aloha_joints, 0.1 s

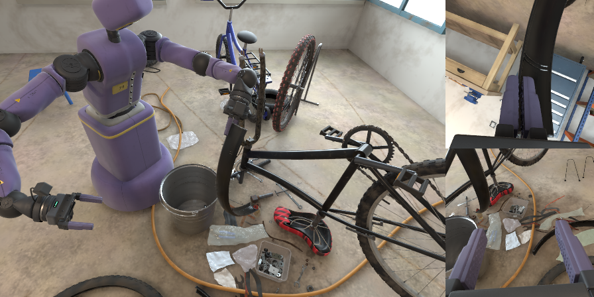R joints 76 81 -85 64 10 58 -117, 473 -370 590, 72 64 -26, 67 -75 0, 68. L joints 105 15 -56 38 -78 74 -34, 608 28 681, 21 -75 -63, 80 50 -33, 3. Torso joints 6. Camera 941 -456 1158, -43 59 -68, 79 61 3
[1.824, 0.264, -0.974, 0.655, -1.355, 1.293, -0.592, 0.04, 1.329, 1.411, -1.475, 1.117, 0.172, 1.011, -2.038, 0.99, 0.006]

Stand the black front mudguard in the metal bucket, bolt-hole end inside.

[1.822, 0.278, -0.971, 0.668, -1.352, 1.297, -0.593, 0.01, 1.328, 1.411, -1.475, 1.117, 0.172, 1.010, -2.039, 0.99, 0.007]
